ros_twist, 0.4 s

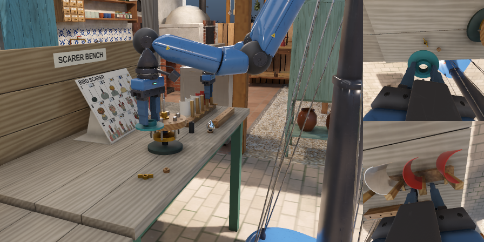R 469 -541 92, 0 -1 -100, -19 -98 1, 34. L 530 370 205, 0 0 -100, -42 -91 0, 40. Base. Camera 241 1270 464, 20 -94 -27, -98 -20 -2

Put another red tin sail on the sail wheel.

right_twist: {linear: {x: 0.001, y: -0.001, z: -0.001}, angular: {x: 0.02, y: -0.01, z: 0.00}}
right_gripper: {position: 0.008}
left_twist: {linear: {x: 0.000, y: 0.000, z: 0.000}, angular: {x: 0.00, y: 0.00, z: 0.00}}
left_gripper: {position: 0.029}
cmd_vel: {linear: {x: 0.000, y: 0.000}, angular: {z: 0.000}}
